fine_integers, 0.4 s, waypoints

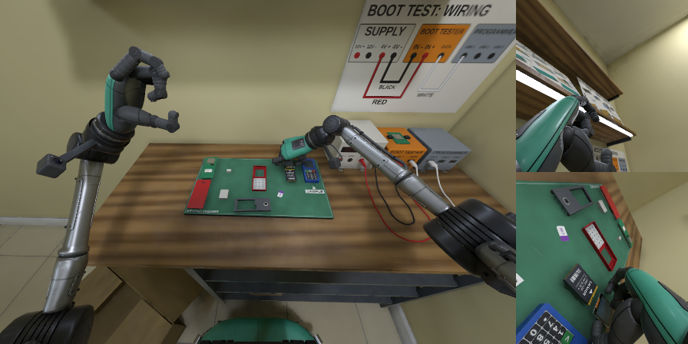R 626 -112 13, 34 0 -94, -5 100 -2, 29, tips 16 17 107, 16 77 107, 6 43 74, -10 40 66, -22 39 59. L 445 133 340, -1 -100 -1, -24 1 -97, 29, tips 16 -16 107, 16 -77 108, 6 -44 74, -10 -40 66, -22 -39 60. Base. Head 0 36. Camera 162 0 454, 70 0 -72, 0 -100 0
62636,-11228,1283,-749,27977,-139,2873,1617,1662,10711,1601,7736,10725,628,4333,7378,-967,4008,6585,-2150,3922,5932,44460,13279,34046,2417,-20994,20804,2899,1615,-1627,10680,1624,-7686,10785,599,-4366,7404,-1005,-3998,6579,-2152,-3930,5958,0,0,0,0,6275

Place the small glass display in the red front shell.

62618,-11253,1286,-707,28054,10,2154,1717,2262,10611,1701,7236,10725,630,4338,7339,-971,4002,6568,-2131,3930,5923,44448,13270,34051,2454,-21036,20804,2917,1606,-1610,10674,1619,-7701,10789,601,-4381,7270,-1009,-3991,6539,-2127,-3933,5965,28,-21,2,-1,6272
